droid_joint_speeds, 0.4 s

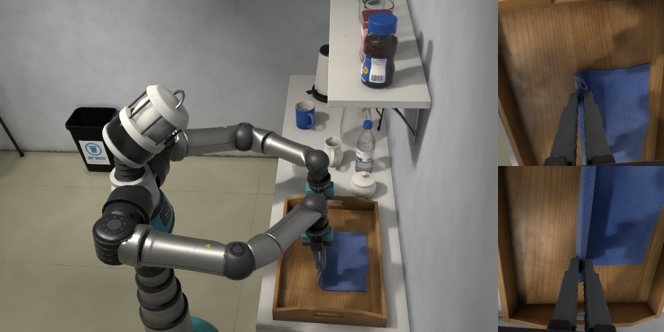R joints 82 8 -88 65 -102 84 -32, 502 18 88, 9 0 -100, 100 -2 9, 6. L joints 69 39 -67 79 70 -91 -56, 505 204 87, 9 -1 -100, 100 -3 9, 7. Torso joints 230. Camera 507 -996 1285, -14 76 -63, 99 13 -7

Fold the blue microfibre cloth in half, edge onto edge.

[0.00, -0.02, -0.01, -0.05, -0.04, -0.05, -0.02, 0.91, 0.00, -0.02, 0.00, -0.03, -0.05, 0.05, -0.01, 0.91, 0.000]
